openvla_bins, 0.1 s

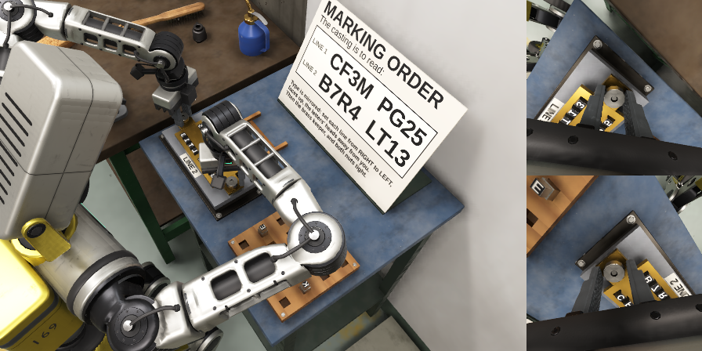R -70 11 1009, 2 53 85, -99 10 -3, 32. L -195 -143 1110, 2 54 84, 47 -75 47, 25. Base. Camera 912, -2 -53 -85

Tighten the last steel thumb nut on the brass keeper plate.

128 128 128 128 128 128 1 128 128 128 128 128 128 0 128 128 128
